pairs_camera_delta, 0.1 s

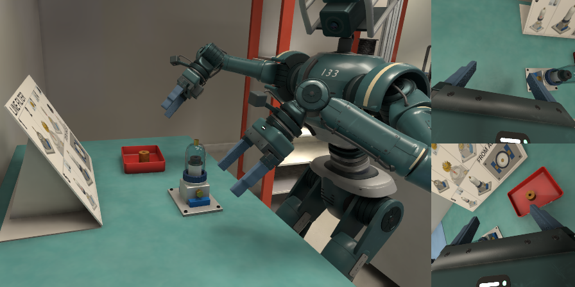R -138 -99 1002, -62 78 -14, -8 11 99, 110. L 29 61 659, -72 69 9, -18 -31 93, 110. Base. Camera 405, 6 -95 -30

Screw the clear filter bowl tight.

done
